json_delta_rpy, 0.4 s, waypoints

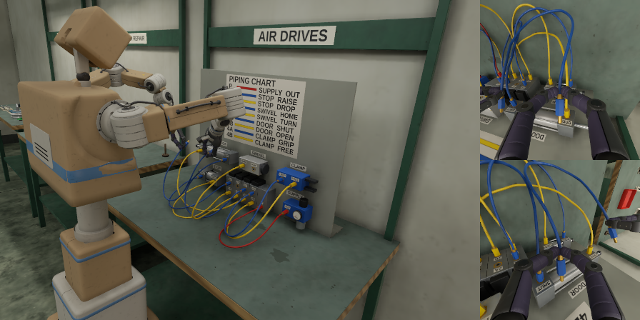R 501 -21 236, 17 56 -81, 1 82 57, 0, tips 0 -8 147, 0 7 147. L 475 133 237, 22 -27 -94, 3 96 -27, 2, tips 0 9 147, 0 -9 148. Base. Camera -341 -999 631, 70 64 -31, 69 -72 6

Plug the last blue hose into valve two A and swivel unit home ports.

{"right": {"position": {"x": 0.4, "y": 1.3, "z": -0.2}, "rotation": {"roll": 0.2, "pitch": -0.2, "yaw": -0.3}, "thumb": {"thumb_x": 0.0, "thumb_y": 15.0, "thumb_z": -7.0}, "index": {"index_x": 0.0, "index_y": -21.0, "index_z": -11.0}}, "left": {"position": {"x": 0.1, "y": -0.3, "z": -0.4}, "rotation": {"roll": -0.1, "pitch": -0.2, "yaw": 0.1}, "grip": 0.00, "thumb": {"thumb_x": 0.0, "thumb_y": -17.7, "thumb_z": -8.8}, "index": {"index_x": 0.0, "index_y": 23.8, "index_z": -12.4}}}
